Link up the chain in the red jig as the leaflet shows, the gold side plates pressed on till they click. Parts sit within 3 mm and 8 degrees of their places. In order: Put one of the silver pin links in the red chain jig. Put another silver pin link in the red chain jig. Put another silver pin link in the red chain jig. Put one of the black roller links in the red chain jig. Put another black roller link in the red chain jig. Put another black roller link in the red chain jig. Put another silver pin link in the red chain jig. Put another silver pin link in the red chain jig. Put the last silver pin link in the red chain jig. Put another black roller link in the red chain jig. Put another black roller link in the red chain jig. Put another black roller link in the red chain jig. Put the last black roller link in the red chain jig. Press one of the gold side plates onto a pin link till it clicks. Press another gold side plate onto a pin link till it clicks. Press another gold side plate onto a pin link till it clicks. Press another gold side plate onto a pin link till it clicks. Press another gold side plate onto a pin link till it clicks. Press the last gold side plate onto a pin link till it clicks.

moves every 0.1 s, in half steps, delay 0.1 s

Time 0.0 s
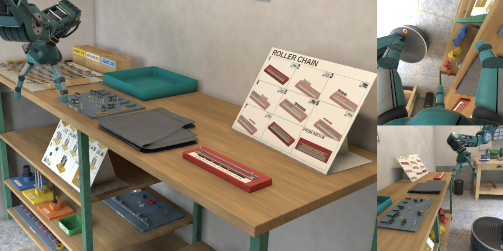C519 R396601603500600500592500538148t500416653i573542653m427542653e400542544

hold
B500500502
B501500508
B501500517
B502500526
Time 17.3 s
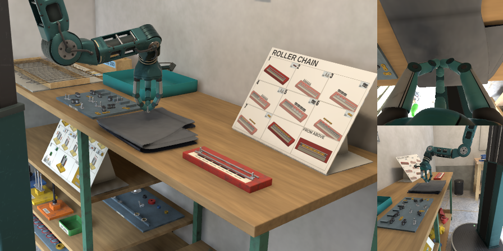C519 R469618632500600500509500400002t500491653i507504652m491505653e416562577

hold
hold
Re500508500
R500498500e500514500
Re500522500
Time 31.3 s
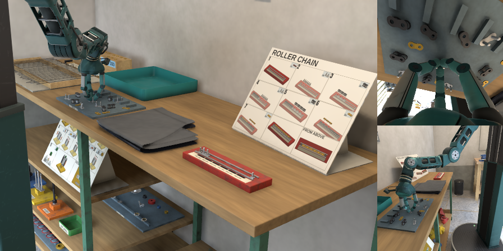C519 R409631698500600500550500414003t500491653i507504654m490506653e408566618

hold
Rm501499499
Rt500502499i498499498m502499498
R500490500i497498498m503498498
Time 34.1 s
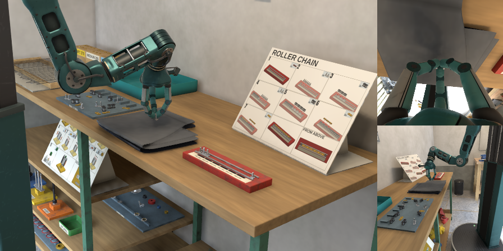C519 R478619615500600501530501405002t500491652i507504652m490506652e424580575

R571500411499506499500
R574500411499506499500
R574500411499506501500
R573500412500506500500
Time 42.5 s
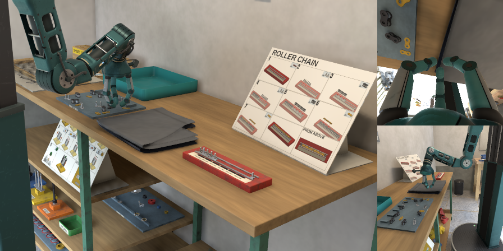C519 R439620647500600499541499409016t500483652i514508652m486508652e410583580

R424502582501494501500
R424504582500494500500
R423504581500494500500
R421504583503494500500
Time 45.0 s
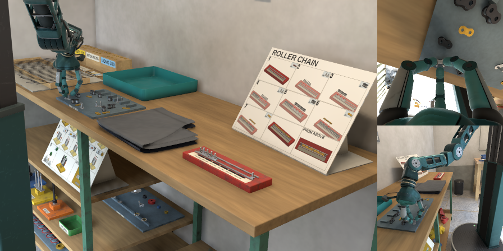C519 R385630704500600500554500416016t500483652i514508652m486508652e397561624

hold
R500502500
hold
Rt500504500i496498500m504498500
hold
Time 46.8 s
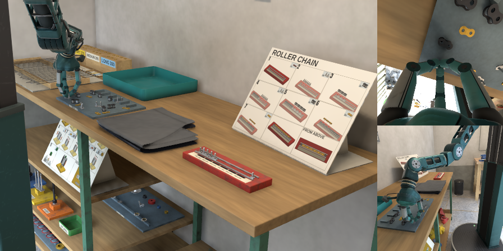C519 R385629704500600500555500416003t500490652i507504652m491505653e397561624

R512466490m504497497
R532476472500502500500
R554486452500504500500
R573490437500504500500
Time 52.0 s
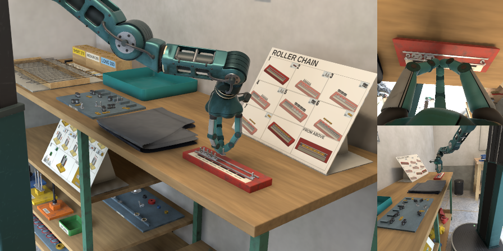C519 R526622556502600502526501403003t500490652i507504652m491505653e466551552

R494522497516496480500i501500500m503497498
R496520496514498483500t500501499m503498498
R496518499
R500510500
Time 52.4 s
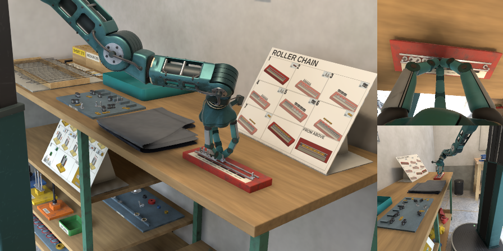C519 R525626556515598512528507404003t500489652i507504652m491505653e459558549

R500506500m502498499
R499502499m502498499
R496500496m502498499
R497500497496502504500
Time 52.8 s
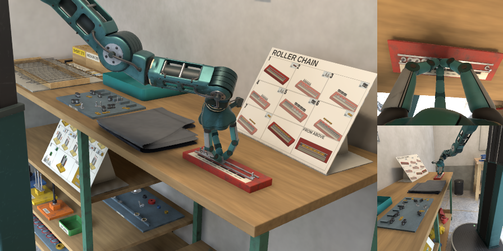C519 R525628556515598512529507404004t500489652i508504652m491505653e459558549

R501502501490500513500
R507504507485500519500
R510504507484500520500
R506502506486500517500
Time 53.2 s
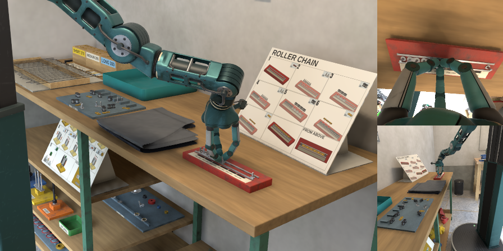C519 R525628556506600504528503404004t500489652i508504652m491505653e464553550

hold
hold
hold
hold
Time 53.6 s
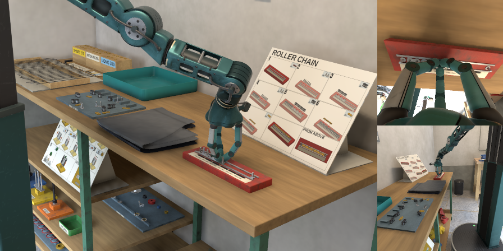C519 R525628556500600500528500404004t500489652i508504652m491505653e472543551

hold
hold
hold
hold
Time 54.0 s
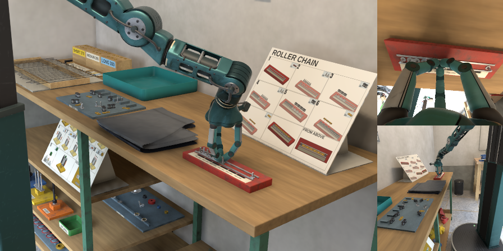C519 R525628556500600500528500404004t500489652i508504652m491505653e471543551

Rt500501500i500499500m502498499
Rm501499500
Rt500499500i501500500m499500500
Ri501501500m499501500
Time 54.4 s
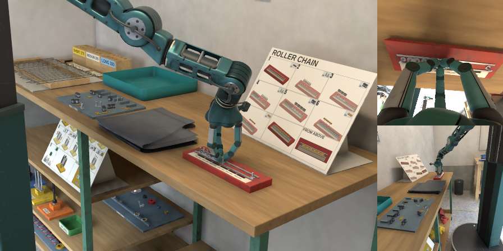C519 R525628556500600500528500404004t500489652i508504653m491505654e471543551

Rt500498500i502501500m498501500
Rt500497500i503502500m498501500
Rt500494500i506503500m494503500
Rt500491500i509505500m490506499
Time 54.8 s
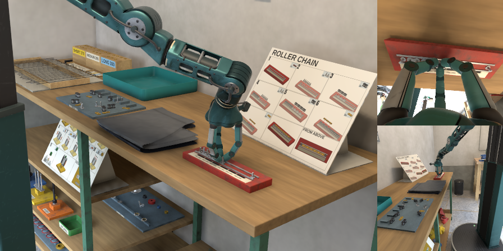C519 R525628556500600500528500404009t500487652i510506652m489506653e471543551

Rt500493500m492504499
hold
Rm499501500
R500500500
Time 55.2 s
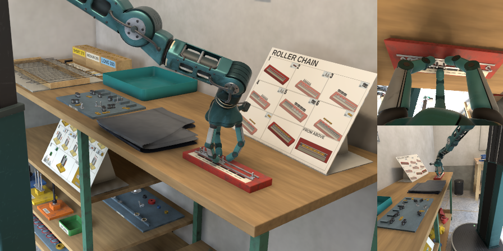C519 R525628556500600500528500404026t500479652i518510652m481511652e471543551

Re496508502
R500490500
R500480500
R499470499
R497468500
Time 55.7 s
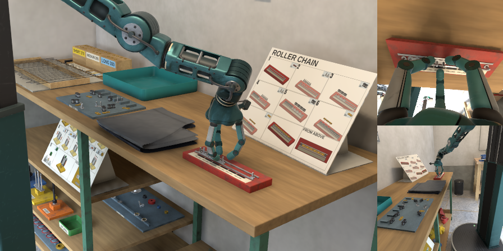C519 R526626556500600500528500404026t500479652i518510652m481511652e469547551

R499478501
hold
R500498500
hold
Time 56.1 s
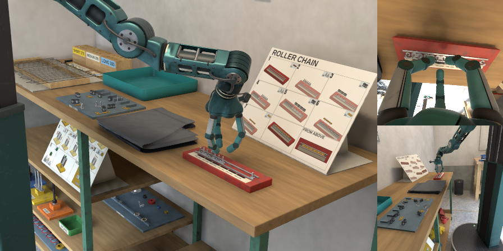C519 R525622556500600500528500404026t500479652i518510652m481511652e467550552

hold
hold
R494494527500492500500i499499500m501499500
R487490557500486500500t500505498i492496497m507496497
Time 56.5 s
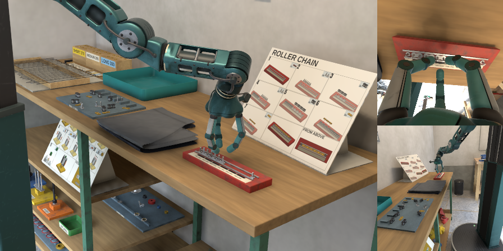C519 R525622556500600500528500404026t500479652i518510652m481511652e467550552

R481492587500480500500t500502500i499499500m502499500
R476494601500478500500t500505498i494496497m506496497
R472496608500478500500t500510496i488493493m512493493
R469498608500478500500t500499501i502501501m498501501
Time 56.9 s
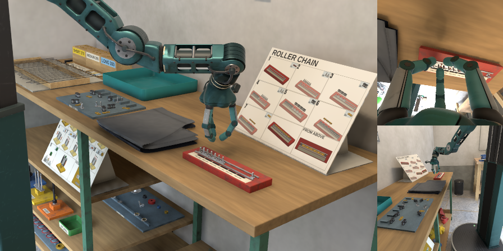C519 R521620575500600500542500409016t500483651i513508651m486508651e463556561

R467498607500478500500i506503503
R467498604500478500500
R464498601501478501500
R461498601501478501500
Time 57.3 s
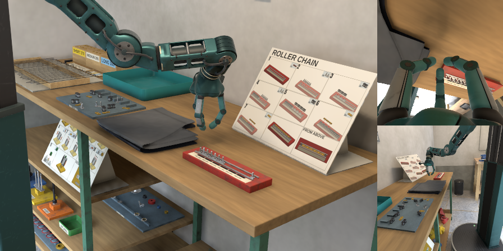C519 R514619597500600499556499417021t500481652i516509652m484509652e459561572

R457500597500476500500
R454502594500476500500
R450502590501478501500
R448500589501478501500
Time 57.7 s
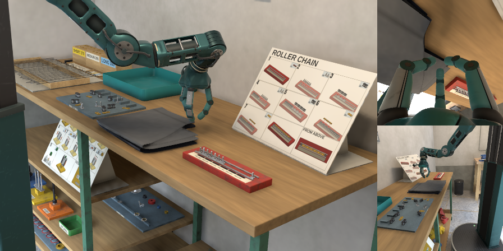C519 R505620617500600499569499428022t500481652i516509652m483510652e455562583

R444500585500478500500
R440502584500478500500
R435502579501478501500
R431502578503478500500
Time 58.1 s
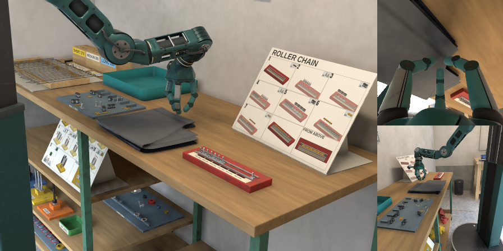C519 R493620635500600499580499440022t500481652i516509652m483510652e450563592

R427502574503478500500
R424502571500478500500
R421504568500478500500
R418504566500478500500
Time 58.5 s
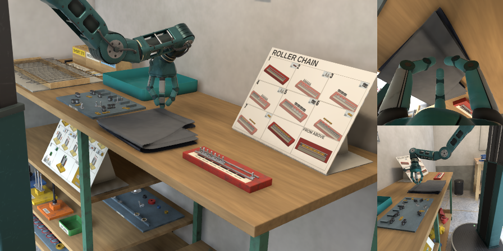C519 R477620650501600500588499453022t500481652i516509652m483510652e443565599

R412504563501476501500
R411500562501476501500
R408500559501478501500
R407500557500478500500
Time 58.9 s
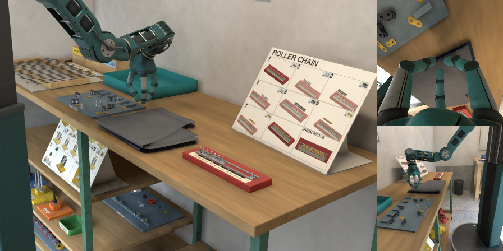C519 R459621663500600500595500469022t500481652i516509652m483510652e435566606

R404508555500478500500
R405514553501478501500
R416514547501480501500
R430510538501482501500
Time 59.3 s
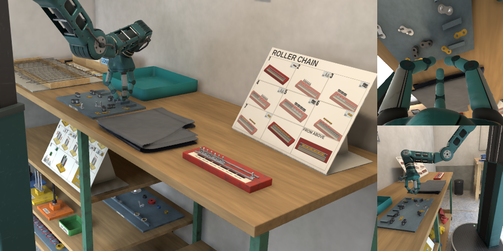C519 R439623675500600500599500484022t500481652i516509652m483510652e426565613

R451510525500488500500
R472508515500494500500
R489502506
hold
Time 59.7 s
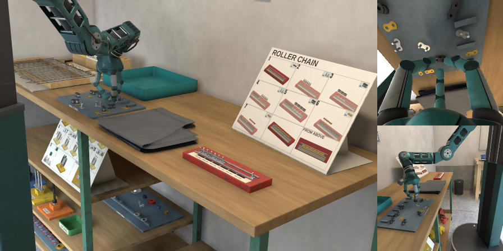C519 R430625680501600500600499492022t500481652i516509652m483510652e422563618

R500500500
hold
hold
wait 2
R501516499500498500500
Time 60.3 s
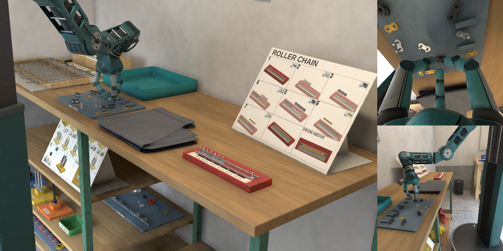C519 R430624680500600500600500492022t500481652i516509652m483510652e422563618

R501530499
R500532500
R500524500
R500514500
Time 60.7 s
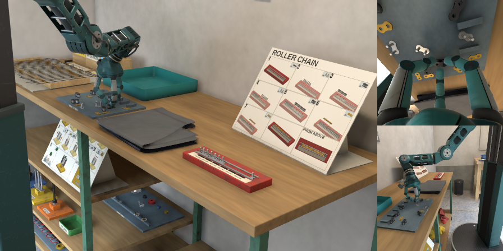C519 R430630680500600500600500492022t500481652i516509652m483510652e422563618

R500506500
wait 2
Rt500503500i498499500m502499500
Rt500505500i496498500m504498500
Rt500505500
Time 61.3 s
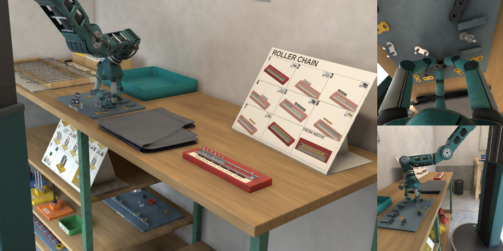C519 R430631680500600500600500492020t500482652i516509652m484509652e422563619

R500500500t500505500i496497500m504498500
Rt500502499i498499499m502499499
Ri496498498m504498498
Rt500502498
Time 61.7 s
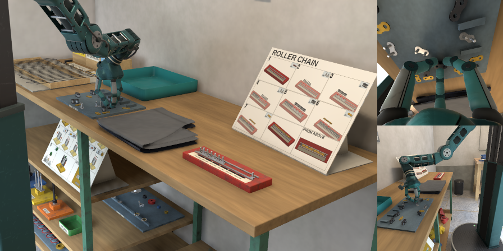C519 R430631680500600500600500492016t500485653i514508653m485509653e422563619

hold
Ri498499499
R500498500i496498498m505497497
R500490500t500503499m506496497
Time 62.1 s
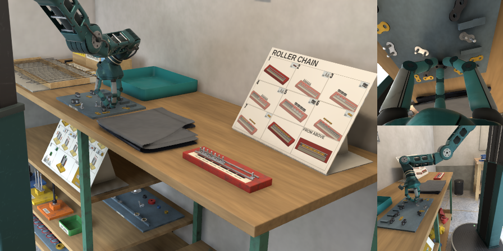C519 R430631680500600500600500492015t500485652i513508652m485508653e422563619

R500480500i495498498
R501470499
R506466494
R524470481500508500500
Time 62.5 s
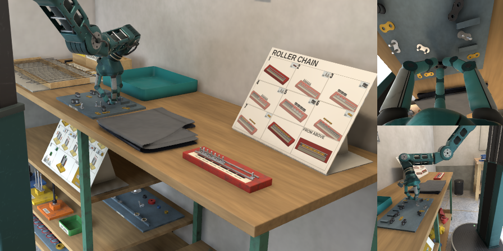C519 R430626680500600500600500492015t500485652i513507652m486508652e422563618

R544478468500518500500
R565480452499526501500
R579478440499528501500
R585484434500530500500
